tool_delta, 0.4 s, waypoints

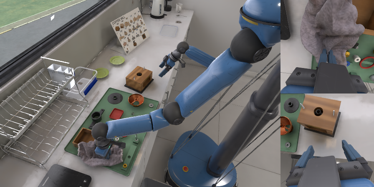R 155 765 977, -52 85 6, 11 0 99, 94. L -160 857 395, 0 100 0, 34 0 94, 9. Base. Camera 1737, 1 71 70, 100 -1 0

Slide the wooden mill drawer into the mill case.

R500500500500500500500 L500500498500501500499 B500500500
